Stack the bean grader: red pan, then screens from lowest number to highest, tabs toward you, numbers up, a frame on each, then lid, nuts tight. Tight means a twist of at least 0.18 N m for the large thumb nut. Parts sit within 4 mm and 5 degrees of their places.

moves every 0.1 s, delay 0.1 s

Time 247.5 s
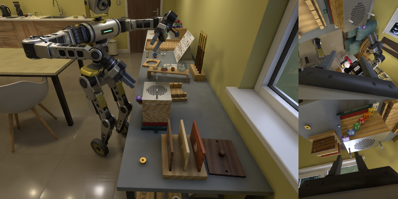C533 R479593429571571496505500600038e368552440 L501570499447569452475432431075e519550594

L489508495
L496503499500501500500
L499500500
hold
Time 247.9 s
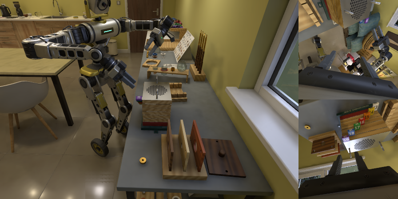C533 R479593429571571496505500600038e369552440 L495574496443568455471432433075e518553591

hold
B500500503
B500500507
B500500513
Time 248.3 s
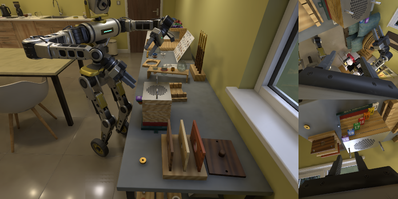C533 R480593429571571497505500600038e369552440 L496574497443569454472432433075e518552591

B500500519
B500500524
R501499501 L501500501 B500500529
B500500534
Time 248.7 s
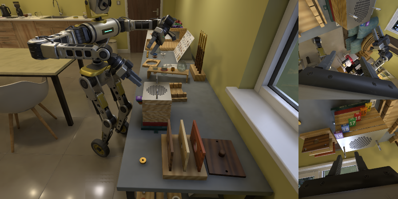C533 R488593434571571501499500600038e376552438 L500574503446568451476432431075e517552597

B500500539
B500500543
B500500548
R501500500 B500500553
